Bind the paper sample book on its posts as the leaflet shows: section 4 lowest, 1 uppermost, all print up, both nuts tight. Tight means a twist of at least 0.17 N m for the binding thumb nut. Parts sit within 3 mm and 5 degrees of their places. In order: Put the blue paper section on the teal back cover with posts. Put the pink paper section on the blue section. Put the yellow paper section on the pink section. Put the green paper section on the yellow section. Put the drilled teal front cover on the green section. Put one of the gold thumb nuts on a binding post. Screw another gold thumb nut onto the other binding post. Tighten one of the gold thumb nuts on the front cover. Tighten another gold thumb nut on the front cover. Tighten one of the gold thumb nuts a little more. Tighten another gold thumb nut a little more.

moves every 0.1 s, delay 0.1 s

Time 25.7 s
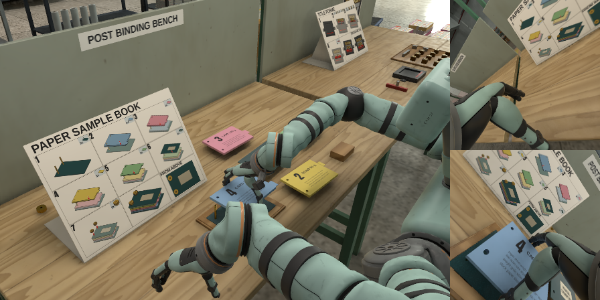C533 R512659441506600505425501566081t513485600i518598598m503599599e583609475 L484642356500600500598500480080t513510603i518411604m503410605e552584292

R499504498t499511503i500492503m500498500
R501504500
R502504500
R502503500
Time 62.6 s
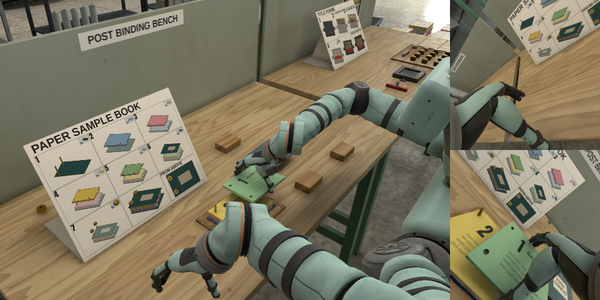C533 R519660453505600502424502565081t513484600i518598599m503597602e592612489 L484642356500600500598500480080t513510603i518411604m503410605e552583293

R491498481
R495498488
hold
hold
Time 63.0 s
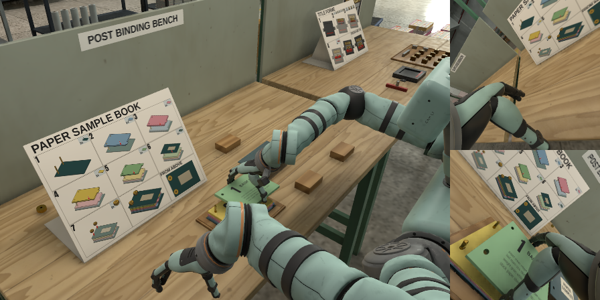C533 R515660445504600502425502566081t513484600i518598599m503597602e586611481 L484642356500600500598500480080t513510603i518411604m503410605e552583293

hold
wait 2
Rt498510503
hold
R502498501
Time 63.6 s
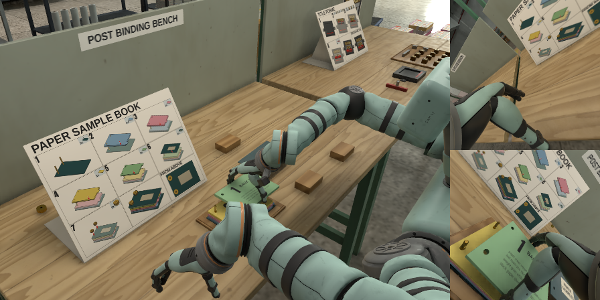C533 R515660445504600502425502566081t512484600i518598599m503597602e586611481 L484642356500600500598500480080t513510603i518411604m503410605e552583293

hold
hold
hold
R497498493501500499500
R492497486503500498500
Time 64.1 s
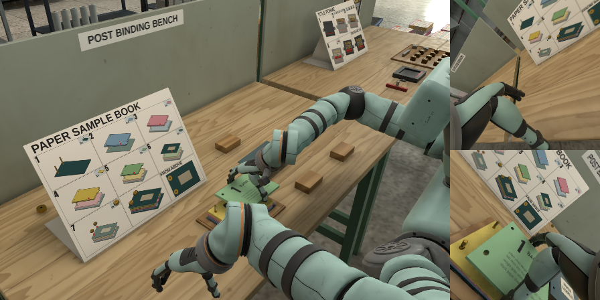C533 R515660446504600502425502566081t512484600i518598599m503597602e586611481 L484642356500600500598500480080t513510603i518411604m503410605e552583293

R491497486503500499500
R493498489502500500500
R497501494501500500500t500511503m500494501
R501502498
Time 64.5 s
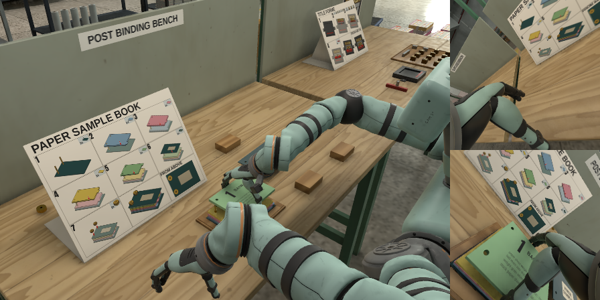C533 R511660440506600505425501566081t512484600i518598599m503597602e582611474 L484642356500600500598500480080t513510603i518411604m503410605e552583293

R502503501
R502503501
R501503500
R501503500
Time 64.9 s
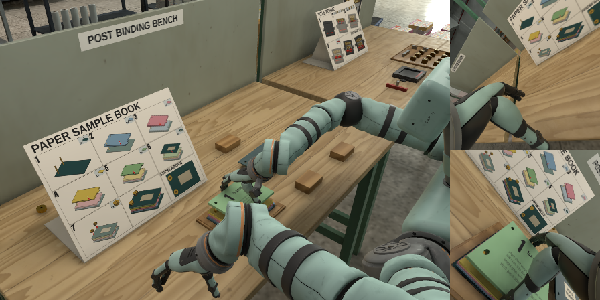C533 R511662440506600506425501566081t512484600i518598598m503598601e582612473 L484642356500600500598500480080t513510603i518411604m503410605e552583293

R502501500
R502499500
hold
hold
hold
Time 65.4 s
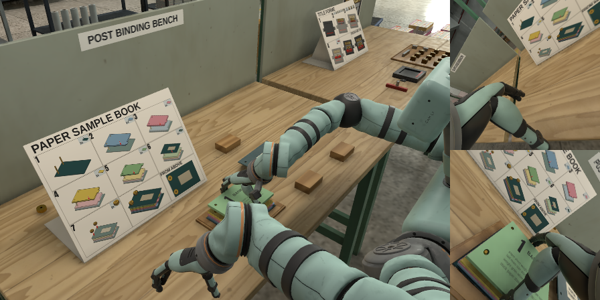C533 R511664440506600506425501566081t512484600i518598598m503598601e581613473 L484642356500600500598500480080t513510603i518411604m503410605e552583293

R501502500
R501507500500500501500
R502508500t500510504i500494503m500493502
R502506500
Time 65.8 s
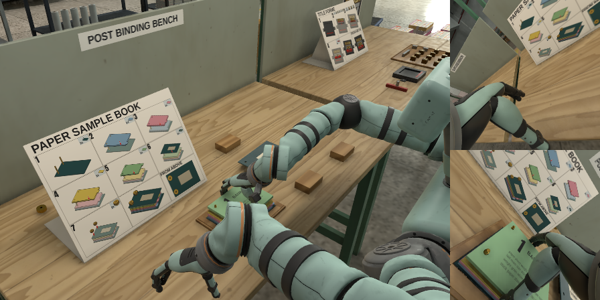C533 R511666440506600506425501566081t512484600i518598598m503598601e581614473 L484642356500600500598500480080t513510603i518411604m503410605e552583293

R502503499
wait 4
Rt500506502i500497501m500497501
Rt501500500i500500501m500500501
Rt500499499i500501499m500501499
Rt497498499i500501499m500501499
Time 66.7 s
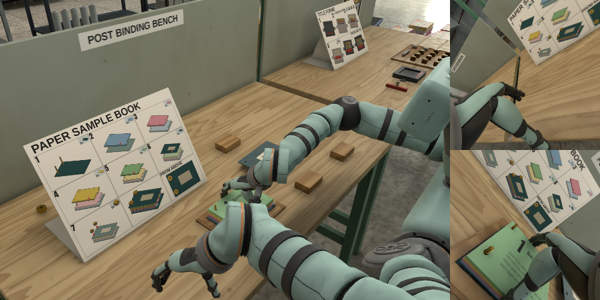C533 R511668440506600506425501566081t512482600i518599599m503598602e581615473 L484642356500600500598500480080t513510603i518411604m503410605e552583293

Rt500498499i500502498m500502498
Rt500497499i500503498m500503498
Rt500494496i500506496m500507495
Rt500495496i500504497m500505495
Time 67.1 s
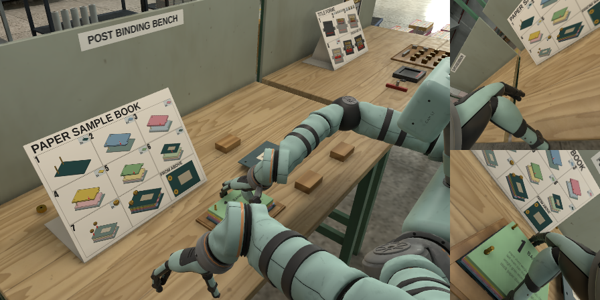C533 R511668440506600506425501566081t512479598i518602596m503601600e581615473 L484642356500600500598500480080t513510603i518411604m503410605e552583293

Rt500496497i500502499
Rt501498498
Rt501499499
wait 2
R502488502t500501500i500499500m500499501
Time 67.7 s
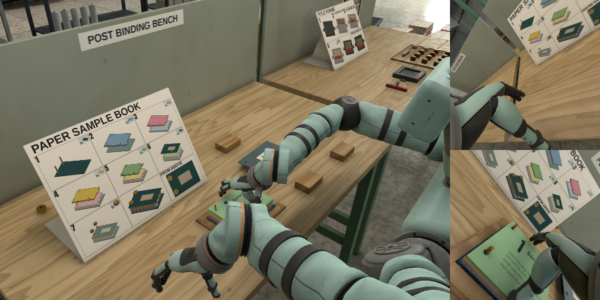C533 R511668440506600506425501566081t513474594i518605595m503605595e581615473 L484642356500600500598500480080t513510603i518411604m503410605e552583293

R503477506
R509478520t500501501
R515484536
R518491547500499501500
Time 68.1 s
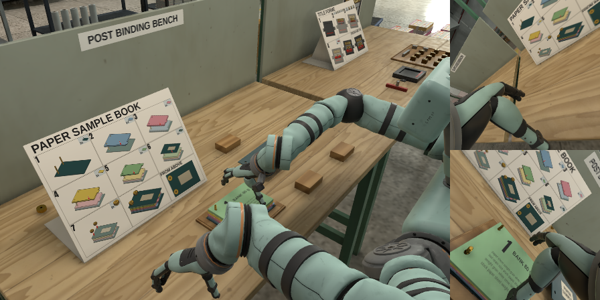C533 R514661446505600506425500566081t513475595i518604595m503604596e584611477 L484642356500600500598500480080t513510603i518411604m503410605e552583293

R519496551
R519498550500499500500
R519498549500499500500
R520498550500499501500
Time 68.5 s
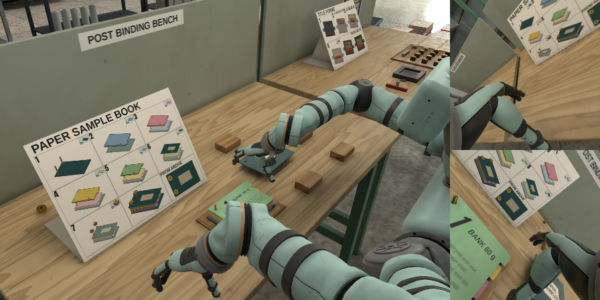C533 R521659468504600506423499564081t513475595i518604595m503604596e597612494 L484642356500600500598500480080t513510603i518411604m503410605e552583293

R520498550
R519501548500499501500
R517503545
R514507537
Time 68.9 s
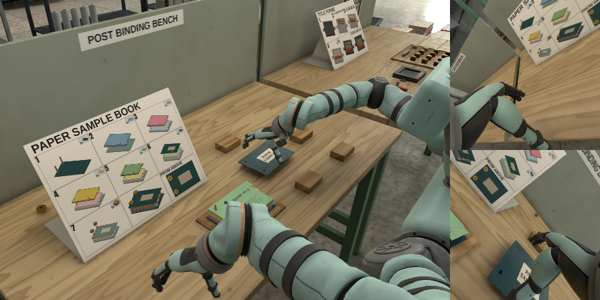C533 R530660490502600505422498563081t513475595i518604595m503604596e613615506 L484642356500600500598500480080t513510603i518411604m503410605e552583292

R511510527
R508510517
R505508509
hold
